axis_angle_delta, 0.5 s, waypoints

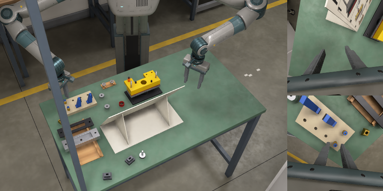R 438 -417 63, 0 0 -100, 79 -61 0, 36. L 490 284 187, 0 0 -100, -61 -79 0, 68. Base. Camera 1651 -117 1506, -64 8 -77, 10 100 2

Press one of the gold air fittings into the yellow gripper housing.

right position: 0.0 0.1 -2.7; rotation: -0.23 -0.70 0.67 0.7
left position: 0.0 0.0 0.0
base: 0.0 0.0 0.0
